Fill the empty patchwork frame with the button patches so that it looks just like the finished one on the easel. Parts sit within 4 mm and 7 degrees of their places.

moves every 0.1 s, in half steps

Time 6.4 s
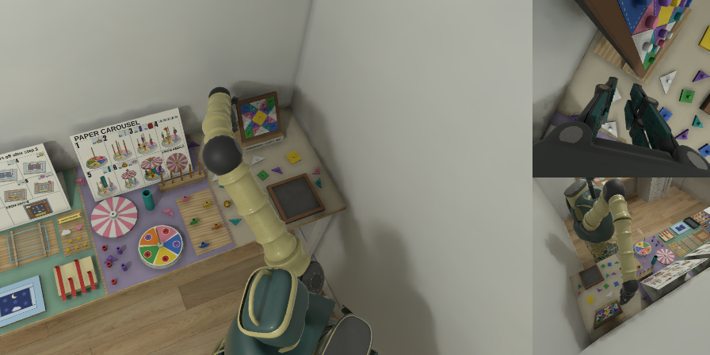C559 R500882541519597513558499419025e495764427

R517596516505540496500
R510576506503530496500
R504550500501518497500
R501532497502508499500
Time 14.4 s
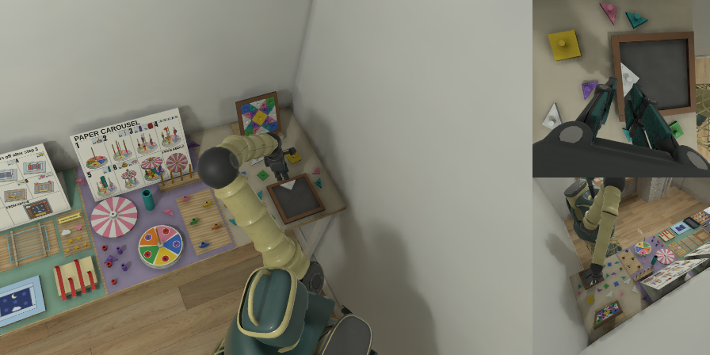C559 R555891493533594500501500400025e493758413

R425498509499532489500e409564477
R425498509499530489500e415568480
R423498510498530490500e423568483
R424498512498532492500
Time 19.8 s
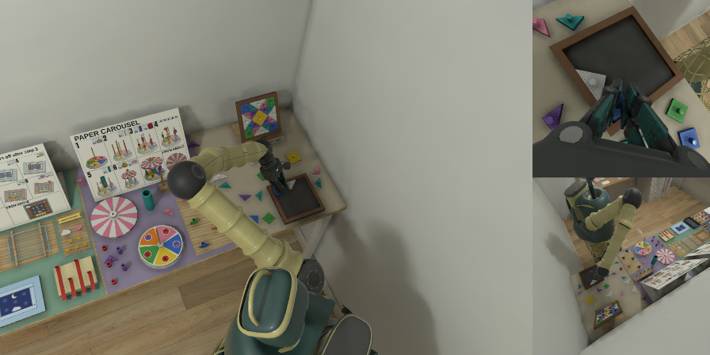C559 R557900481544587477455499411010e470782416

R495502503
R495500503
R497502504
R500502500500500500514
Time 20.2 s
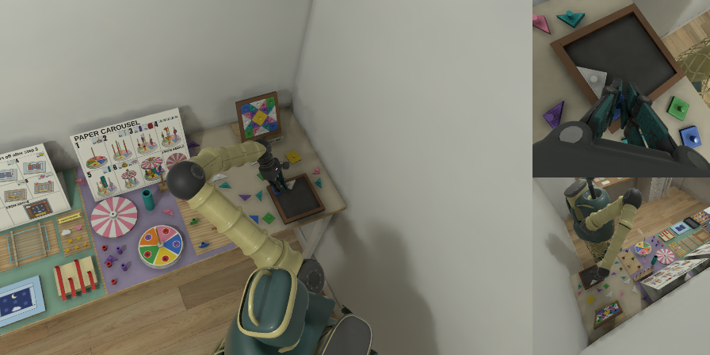C559 R556900481544587477455499411010e469782416

R500500500500500500509
hold
hold
hold
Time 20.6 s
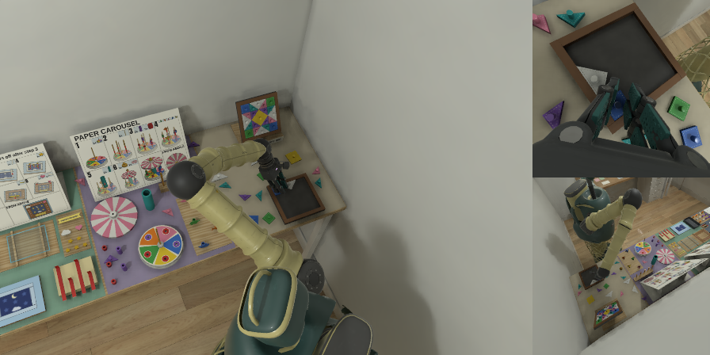C559 R556900482544587477455499411020e469782416

hold
R499486498
R497472499500496500505
R485472516502488499500
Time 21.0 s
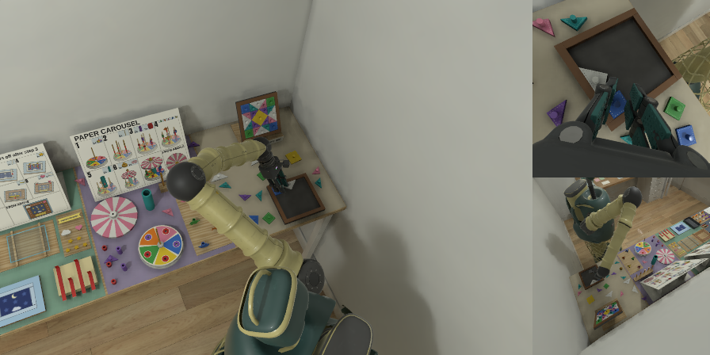C559 R555897482545587478458499409025e470781414

R472480535502478499500
R465490548500472500500
R464498550500468500500
R462502551500466500500
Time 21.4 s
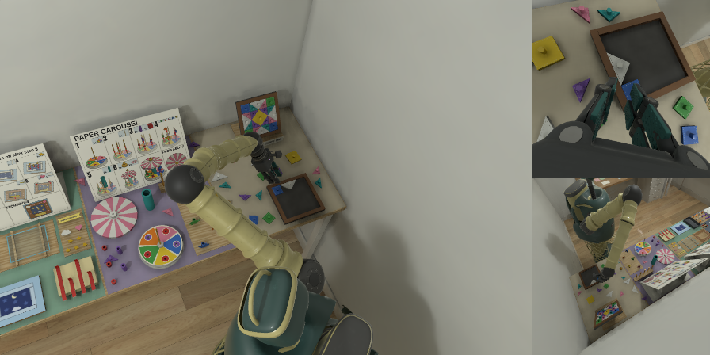C559 R548895492549587489478500402025e469780411

R461502549500468500500
R467508542500472500500
R474516534501476502500
R485518520501486502500
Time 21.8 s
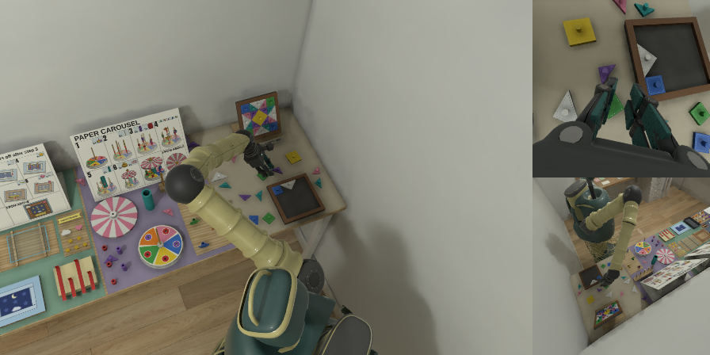C559 R541898501550587498498499400025e469780412

R493516508500494500500
R496510502
hold
hold
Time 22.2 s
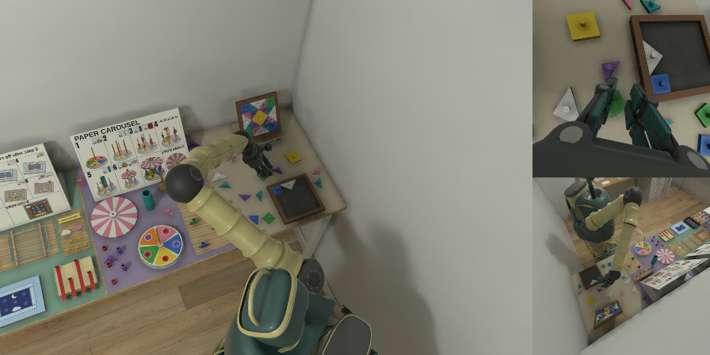C559 R540900502550587499499499400025e468782413

hold
hold
R500508500
R501518502
R500518504
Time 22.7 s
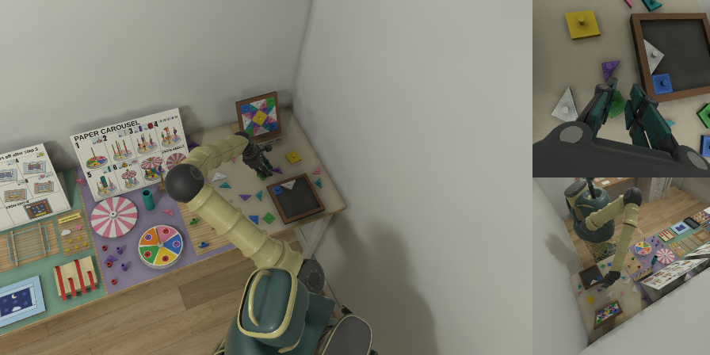C559 R541901502550587499499499400025e468782414

R499514503500498500476
R500508500
hold
R500502500
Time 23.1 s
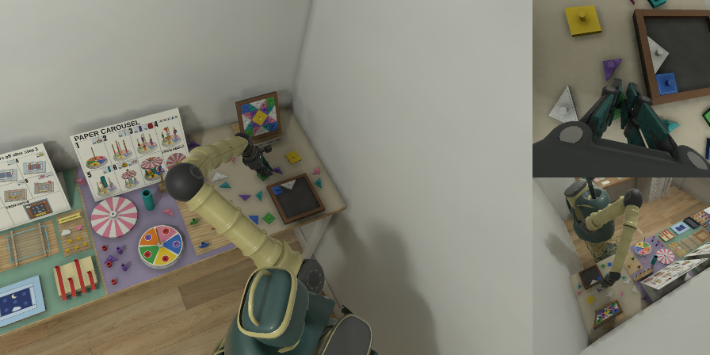C559 R541903502550587499500499400010e468783415

hold
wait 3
R500488500
R502472499500502500500
R514452496500506500500
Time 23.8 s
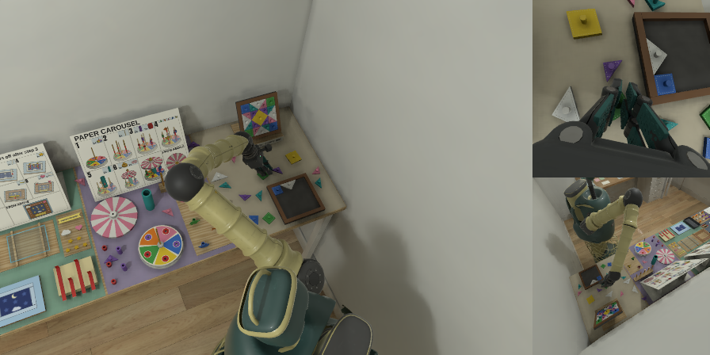C559 R541901502550587499499499400010e469782414

R531442492500512500500
R561450484500518500500
R590466479500522500500
R602484478500524500500
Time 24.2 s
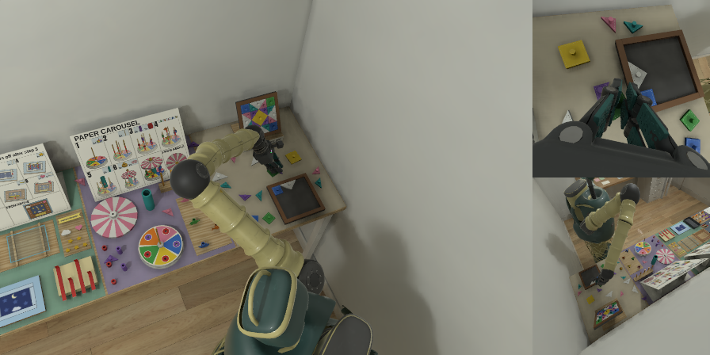C559 R550891500549587494489500401010e474776415

R606496476499524498500
R603502475499524498500
R599508475499522498500
R580518482501516497500
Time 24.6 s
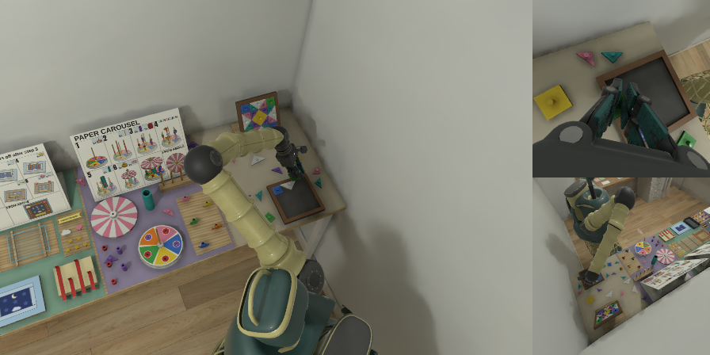C559 R576891494547587484469499405010e483775427

R554528488501512497500
R528528493
R510522498500502500500
R502512499500502500500
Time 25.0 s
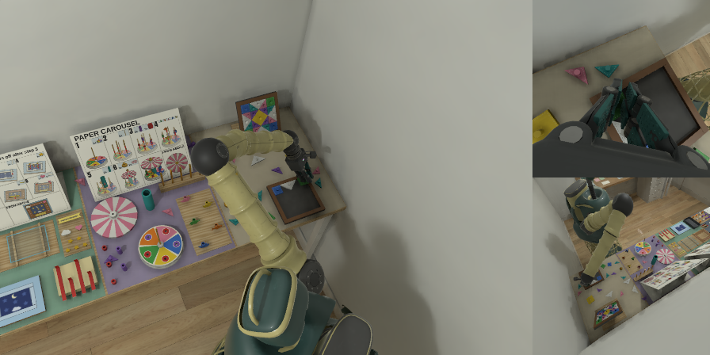C559 R584896493546587481464499407010e486777434

hold
hold
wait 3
R499498498
hold
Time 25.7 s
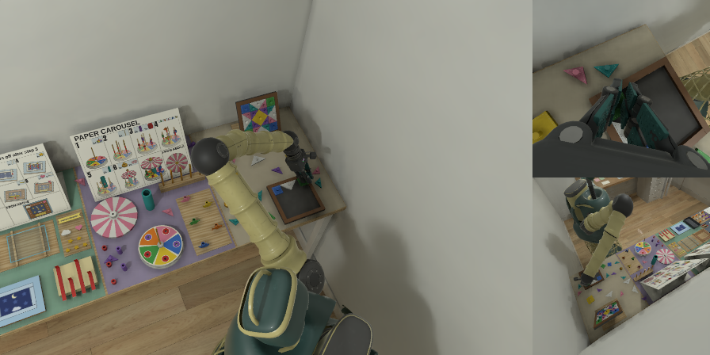C559 R584897493546587481463499407010e486778435

R499498498
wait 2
R497502499
R497506499
R498508501
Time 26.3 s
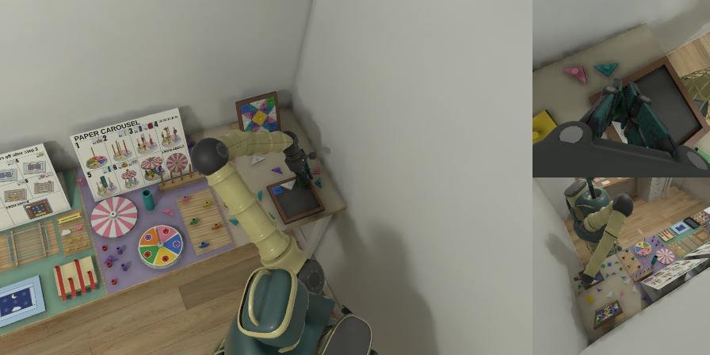C559 R583897492546587481463499407010e486778435

R500508500
R500506500
R499506498
R500506500
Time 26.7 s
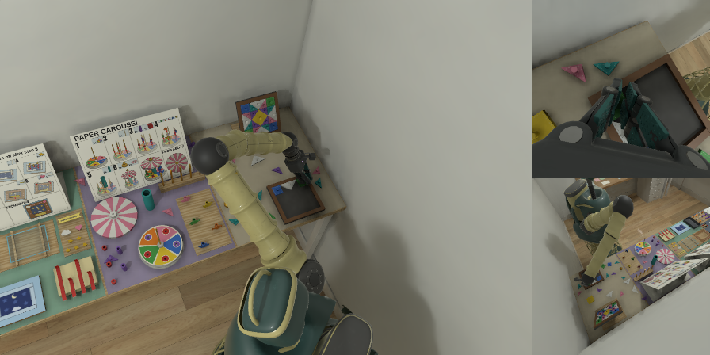C559 R583899493546587481463499407010e486779436

R501504502
R502502504
R502502504
R500502504
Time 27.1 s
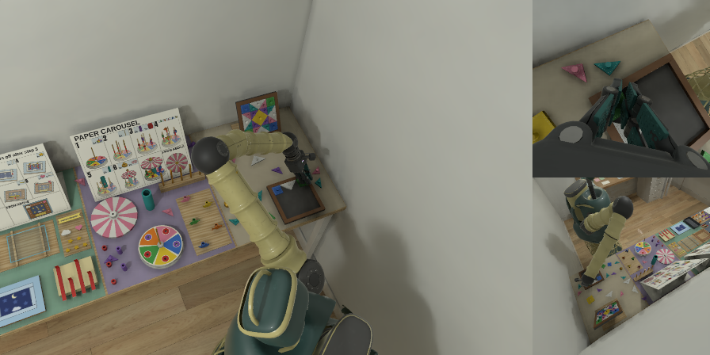C559 R583900493546587481463499407010e486780437

R499502503
R500502500500500500514
R500500500500500500509
hold
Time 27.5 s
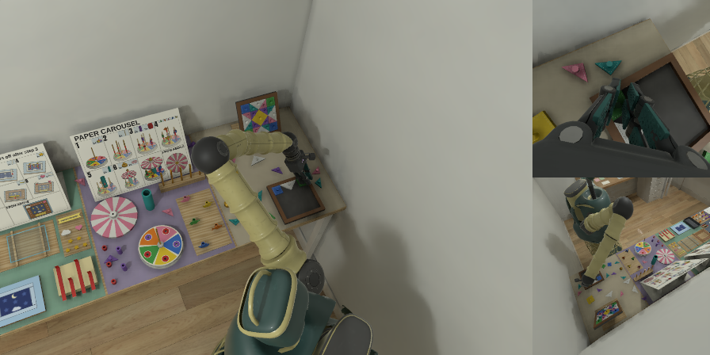C559 R583901494546587481463499407020e486780438

hold
hold
hold
R499486498
R496470500500502500505
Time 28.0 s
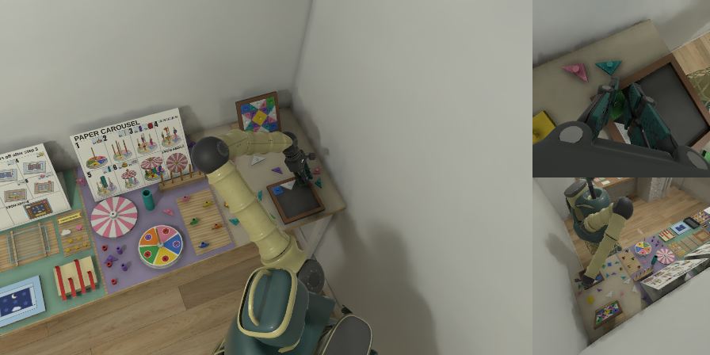C559 R583900494546586481463499407020e486780437

R478456500501508502500
R455452504502514504500
R428464512502520504500
R409482519503524505500e472510474
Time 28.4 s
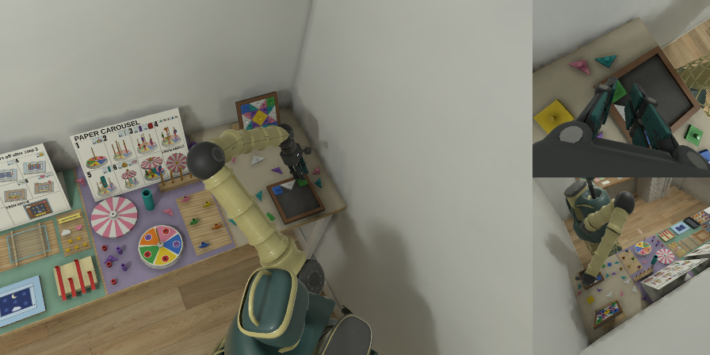C559 R574891495543588478454500411025e482778430

R399494521503526505500e472516478
R399500520503528505500e470520483
R400500519503530507500
R401500520505532506500
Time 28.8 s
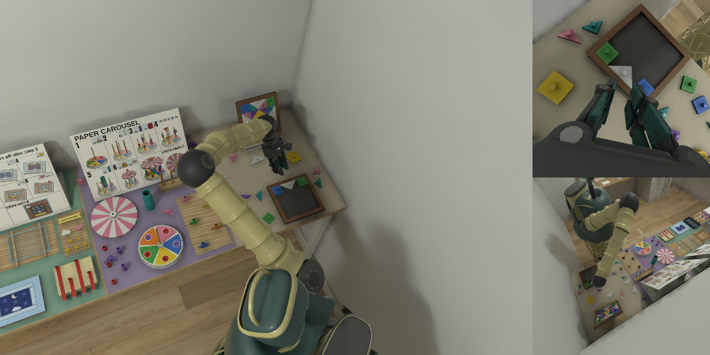C559 R552890500534590472437500422025e475782426

R403502520505532506500
R400504519505532506500
R401504520505532506500
R401502520505532506500
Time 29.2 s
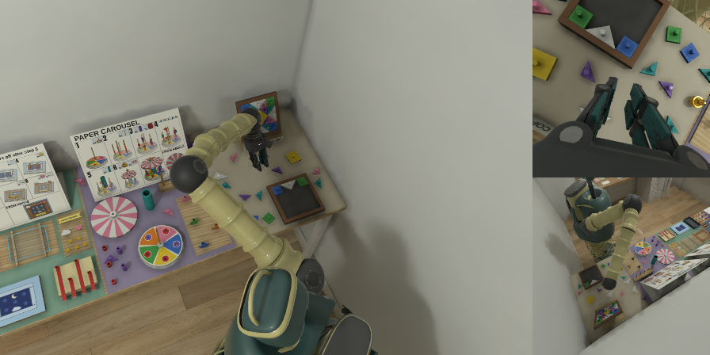C559 R531890504524592469421501439025e470787423

R399502517505532506500
R399504515507532506500
R400504519507530506500e479524488
R402502522506530504500
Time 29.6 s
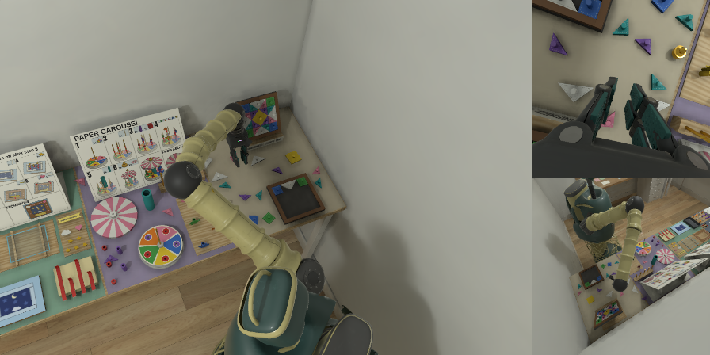C559 R509891508514594469409500459025e465791420

R401502520506530504500
R399502520506528504500
R399510517506526504500
R405520514506526504500e478530491
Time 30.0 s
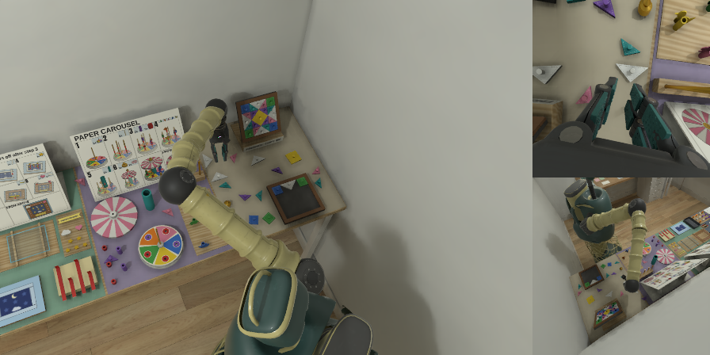C559 R490891512507595471403500477025e461796418

R427532510505522502500e478534495
R452542507505516502500e482532500
R478538504504510503500
R494526501
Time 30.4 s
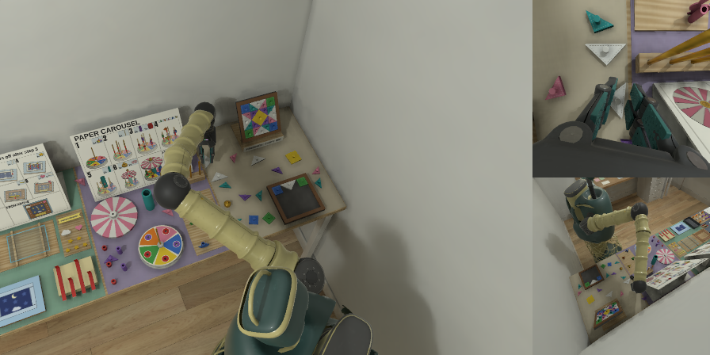C559 R476899514503596474400500491025e457803417

R500512500
hold
R499500498
hold
hold
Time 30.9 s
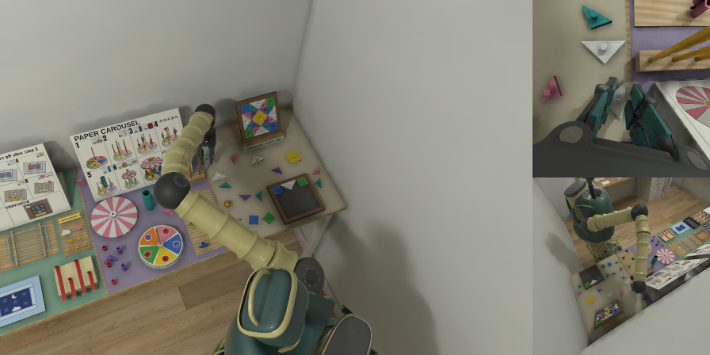C559 R476901514502597474400500491025e457803418

R500508500
R500516500
R500516500
R500512500
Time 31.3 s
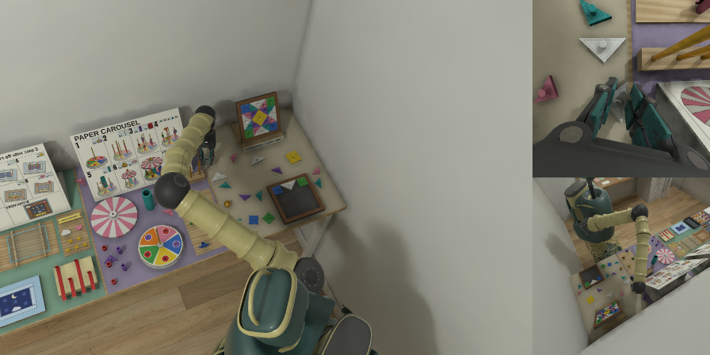C559 R476904514502597474400500491025e457804418

R500506500
hold
R500498500500500500475
hold
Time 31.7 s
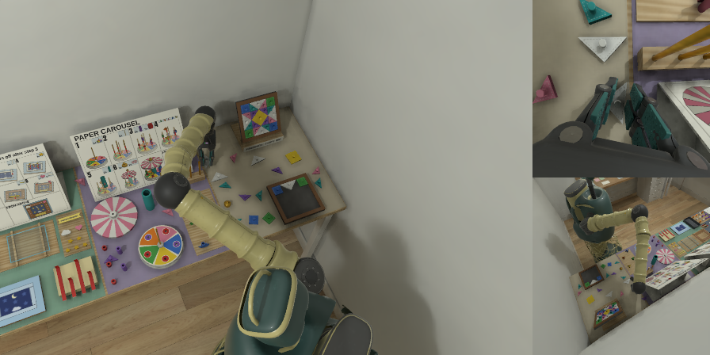C559 R476904515502597474400500491018e457805419

R499500498
hold
hold
hold
R500486500
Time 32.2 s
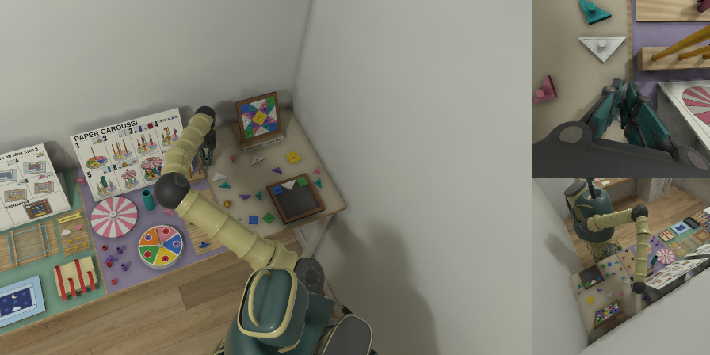C559 R476904514502597474400500491010e457805419

R504470498
R514452491
R528442480e506468475
R551450467500498500500e506466471
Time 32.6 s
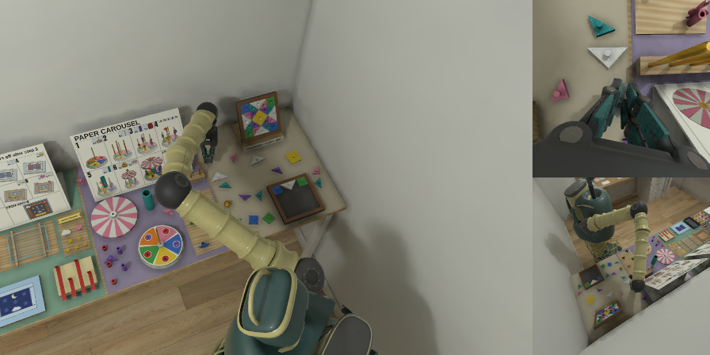C559 R479895513502597474400499491010e458799416

R571468458499496498500e507466472
R581486452499496498500e509468478
R589498449499496498500e508474480
R590502446499494498500e507476483
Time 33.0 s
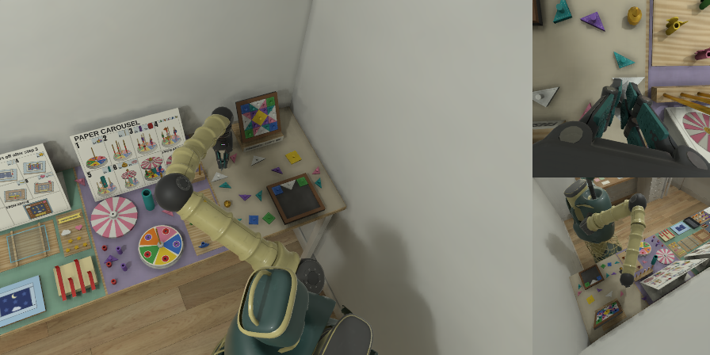C559 R496891503502597475401499489010e460792410

R586500444e508476485
R584498444499496498500e509476487
R585498446499494498500e513478490
R586498448e515476495
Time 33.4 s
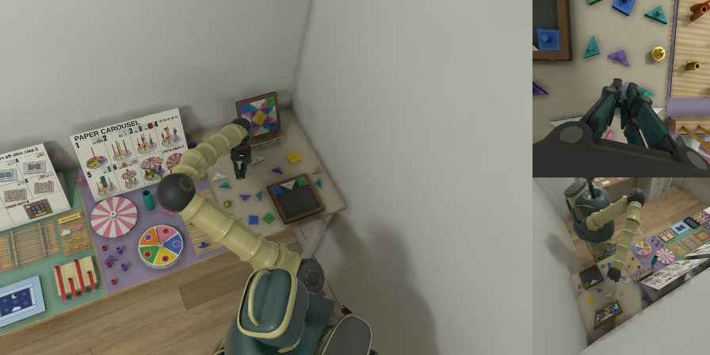C559 R514891491503597475401499485010e463786407

R588500447499496498500e515478499
R590500446499494498500e517476503
R587500445e520476506
R587500445499496498500e522476509
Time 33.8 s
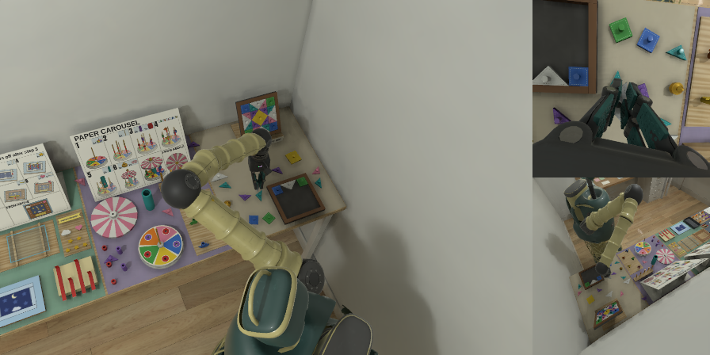C559 R533891479504597475402499482010e467780408

R588500447499496498500e524476513
R586502448499496498500e526478518
R583506452499496498500e528480522
R570516460499496498500e525488530
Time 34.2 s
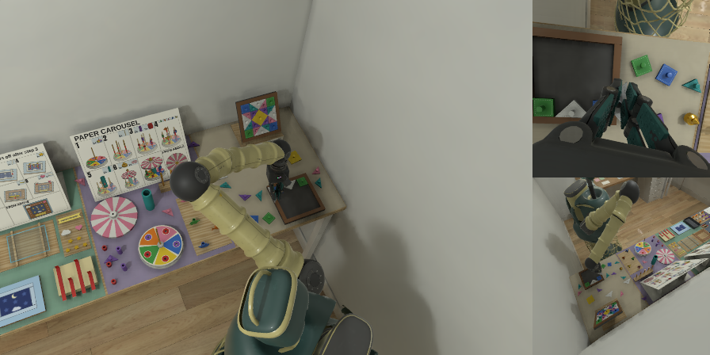C559 R552892468504597475402499480010e474774412

R552526471e520498533
R528528484499498498500
R509522496
R502512499
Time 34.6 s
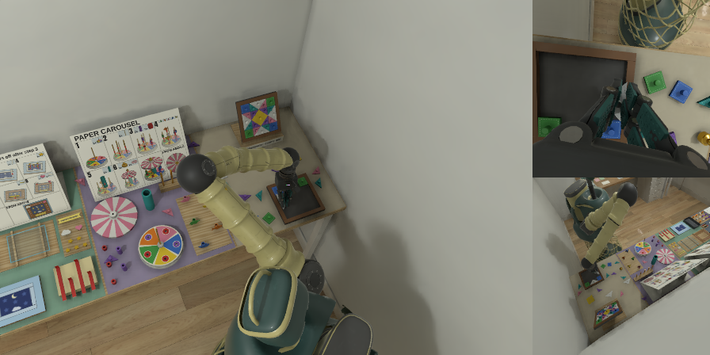C559 R559897464505597474402500478010e477774417

hold
hold
hold
hold
R501502502
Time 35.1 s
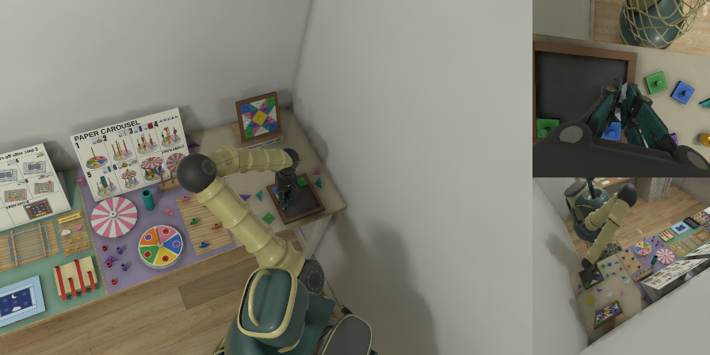C559 R559898464505597475402500478010e477775418

R500506504
R500508504
R500506500
R499506498
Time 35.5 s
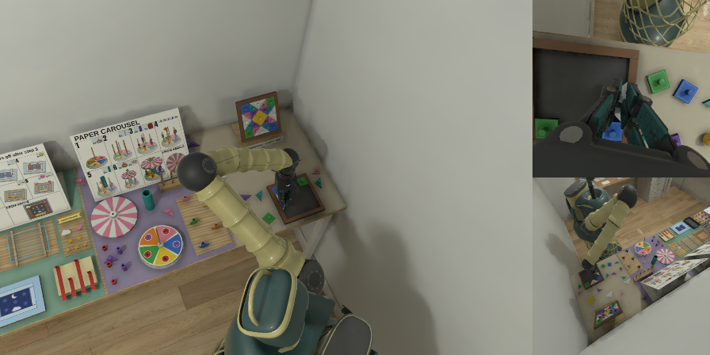C559 R559899465505597474402500478010e477775419

R500506500
R496506502
R492506502
R494504501
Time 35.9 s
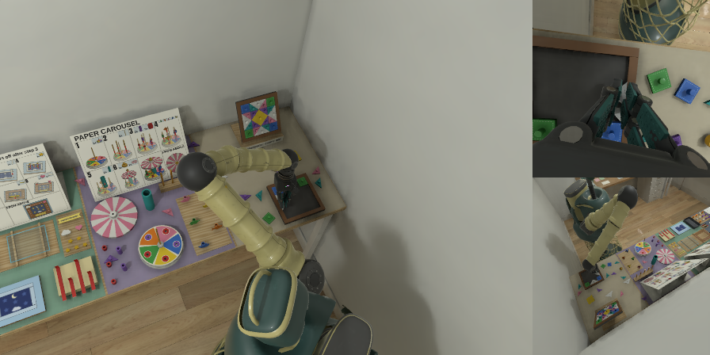C559 R558901465506597474402500478010e477776420

R498502501500500500514
R498502501501500502509
hold
R499498498500500500500
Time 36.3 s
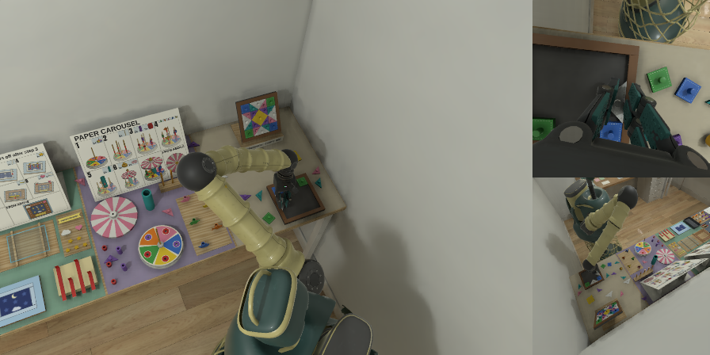C559 R558901465505597475402500478020e477776420

hold
R500500500
hold
hold
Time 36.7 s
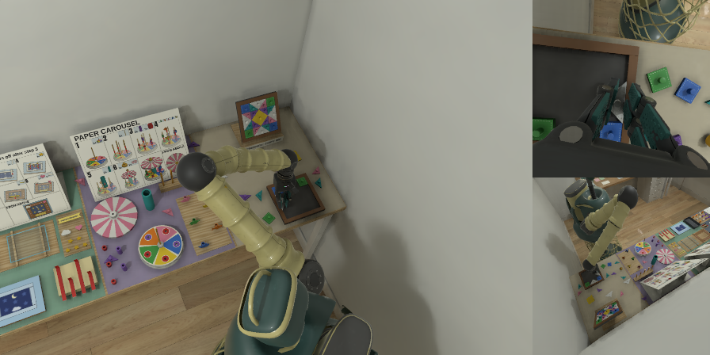C559 R558901465506597475402500478020e477776420

hold
R500484500
R498470496498500501505
R483470473490502498500
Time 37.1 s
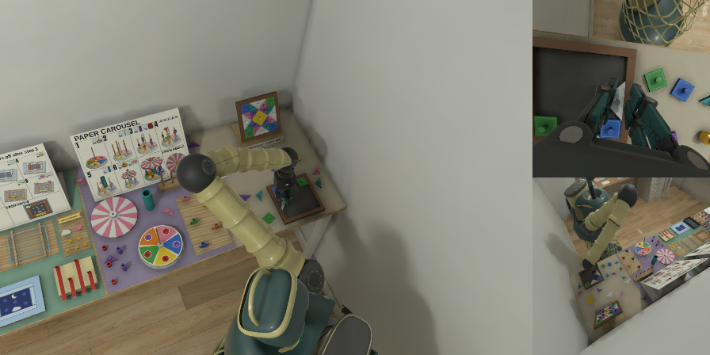C559 R558897464505596473402499478025e477775418

R463480451482506495500
R455490444478508495500
R455496444476508496500
R460506448476508496500e466530479
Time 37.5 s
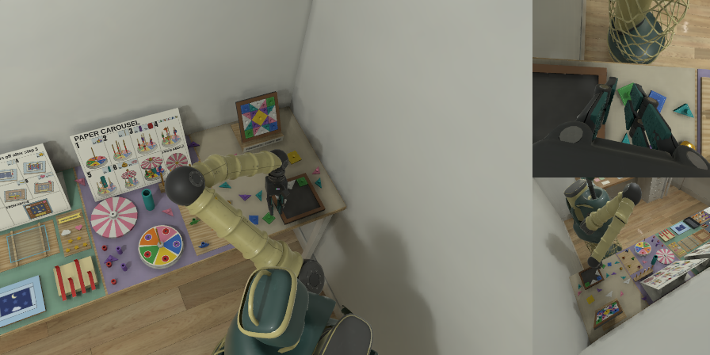C559 R548896453507591458401500484025e469779409

R464514453479508497500e471530490
R477520471487504500500
R492518488494502501500
R498512496
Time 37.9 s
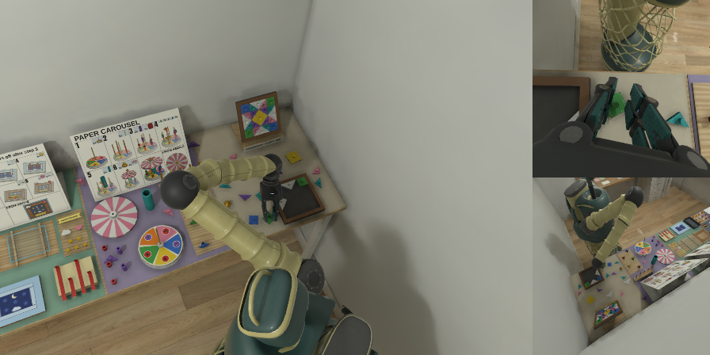C559 R544899447507587451401500486025e465784408

hold
hold
hold
hold
hold
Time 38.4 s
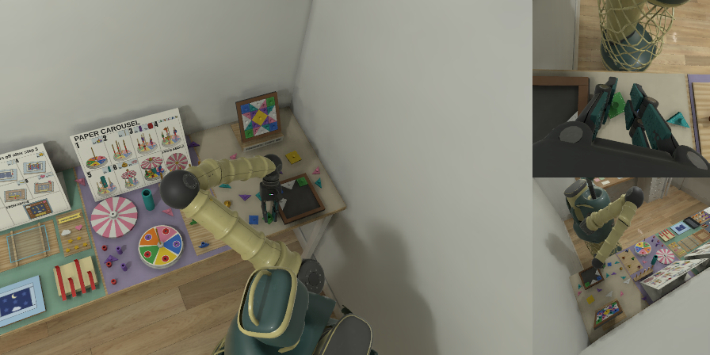C559 R544900447507587450401500487025e465784409

R501506502
R504514503
R504516503
R501512502
